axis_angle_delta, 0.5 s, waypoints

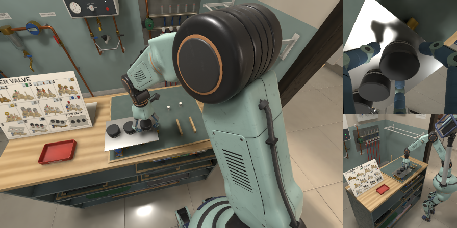R 443 189 112, 0 0 -100, -100 -6 0, 65, tips 0 -40 147, 35 20 147, -36 20 147. Base. Head -17 52. Camera 44 188 669, 59 -18 -78, -30 -96 0

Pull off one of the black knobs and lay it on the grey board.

position: 0.0 0.0 0.0; rotation: 0.07 -0.34 -0.94 0.5; gripper: 3.7; thumb: 0.0 1.5 -0.3; index: -1.7 -1.0 -0.5; middle: 1.7 -0.9 -0.4
base: 0.0 0.0 0.0
head: 0.1 0.2
